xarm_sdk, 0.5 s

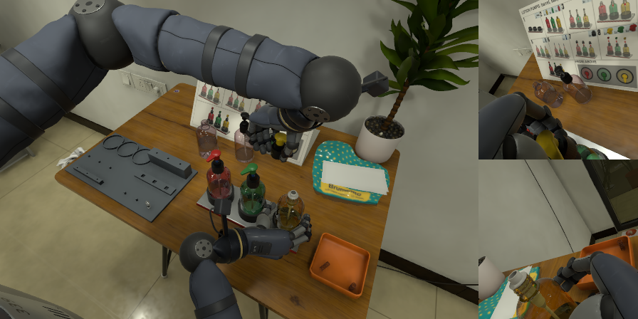R 502 -70 84, 94 7 -34, 8 -100 0, 63, tips 15 8 125, 24 86 126, 8 86 126, -10 43 56, -22 42 51. L 521 -20 244, 0 0 -100, -56 -83 0, 21, tips 16 -29 124, 20 -66 126, 4 -63 125, -13 -59 122, -28 -60 109. Base. Camera 174 -165 604, 57 39 -72, 56 -83 -1
right.set_servo_cartesian([501.9, -70.4, 84.4, -179.5, -70.0, 4.0])
right.set_gripper_position(557)
right.move_thumb(15.1, 7.7, 124.5)
right.move_index(23.6, 85.6, 125.8)
right.move_middle(7.5, 85.6, 125.8)
right.move_ring(-10.2, 42.9, 55.8)
right.move_little(-21.9, 41.9, 50.5)
left.set_servo_cartesian([521.1, -19.9, 244.4, -180.0, -0.1, -33.8])
left.set_gripper_position(184)
left.move_thumb(15.6, -28.8, 123.7)
left.move_index(20.3, -65.8, 125.6)
left.move_middle(3.6, -63.4, 125.3)
left.move_ring(-12.9, -58.7, 121.6)
left.move_little(-27.5, -59.9, 109.0)
base.move(0.0, 0.0, 0.0)

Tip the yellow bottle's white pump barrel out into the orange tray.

right.set_servo_cartesian([462.6, -73.3, 124.9, -179.1, -77.2, 4.4])
right.set_gripper_position(645)
right.move_thumb(15.1, 2.5, 124.3)
right.move_index(23.6, 89.8, 125.9)
right.move_middle(6.5, 90.7, 125.9)
right.move_ring(-10.2, 40.3, 63.6)
right.move_little(-21.0, 39.4, 56.7)
left.set_servo_cartesian([542.2, 98.2, 272.0, -180.0, 0.0, -33.8])
left.set_gripper_position(50)
left.move_thumb(16.6, -55.8, 113.7)
left.move_index(19.9, -46.5, 118.7)
left.move_middle(4.8, -54.4, 122.1)
left.move_ring(-12.9, -59.4, 121.6)
base.move(-0.2, 0.0, 0.0)
